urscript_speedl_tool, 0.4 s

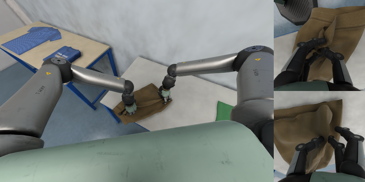R 211 696 366, 1 100 1, 58 0 -81, 0, tips 0 4 137, 23 49 147, 0 17 151, -23 49 147. L -49 702 248, 1 100 0, -66 0 75, 0, tips 0 3 143, 23 8 140, 0 -13 149, -23 9 142. Base. Head -8 58. Camera 1564, 0 85 53, 100 0 0

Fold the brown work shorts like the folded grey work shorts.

speedl(in_tool([0.000, 0.013, 0.037, 0.00, 0.00, 0.00]), a=5) # right
rq_move(255) # right
set_thumb([0.000, 0.000, 0.000]) # right
set_index([0.000, 0.000, 0.000]) # right
set_middle([0.000, 0.000, 0.000]) # right
set_ring([0.000, 0.000, 0.000]) # right
speedl(in_tool([0.001, -0.009, 0.024, 0.00, 0.00, 0.00]), a=5) # left
rq_move(255) # left
set_thumb([0.000, 0.000, 0.000]) # left
set_index([0.000, 0.000, 0.000]) # left
set_middle([0.000, 0.000, 0.000]) # left
set_ring([0.000, 0.000, 0.000]) # left
set_base([0.000, 0.000, 0.000])
set_head([0.00, 0.00])
